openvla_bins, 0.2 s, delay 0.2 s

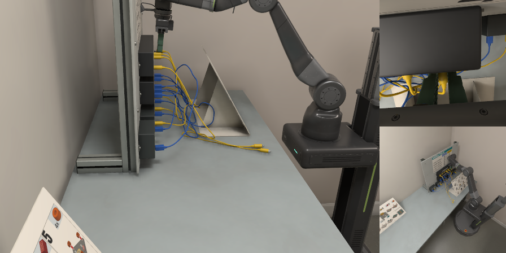R -120 -314 1512, -11 91 39, -9 -40 91, 12. Base. Camera 613, 2 -92 -40

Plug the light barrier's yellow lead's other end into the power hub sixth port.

121 128 128 129 127 130 0 128 128 128
